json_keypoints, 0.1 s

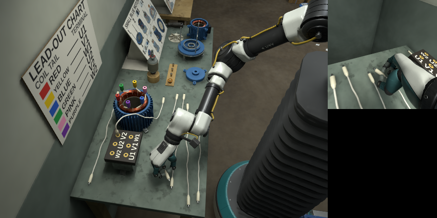R 383 -477 39, 20 24 -95, 84 -54 4, 1, tips 18 33 107, 19 54 109, 7 45 64, -10 42 57, -22 41 52. Base. Camera 752 -300 911, -58 -28 -77, -44 90 0
{"arm": {"points": [359.3, -505.4, 153.0, 374.1, -470.7, 38.5, 392.1, -482.4, 39.4], "thumb": [17.6, 32.9, 106.8], "index": [18.6, 54.1, 109.4], "middle": [6.7, 44.6, 64.2], "ring": [-10.5, 42.4, 57.3], "little": [-21.9, 41.4, 52.0]}, "base": [0.0, 0.0, 0.000]}

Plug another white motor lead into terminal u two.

{"arm": {"points": [361.0, -504.8, 165.5, 374.7, -473.5, 50.0, 391.5, -484.3, 50.8], "thumb": [18.5, 40.9, 102.8], "index": [21.6, 42.1, 102.4], "middle": [6.7, 44.6, 65.2], "ring": [-10.2, 41.7, 57.5], "little": [-21.5, 41.3, 51.9]}, "base": [-0.1, -0.1, 0.001]}
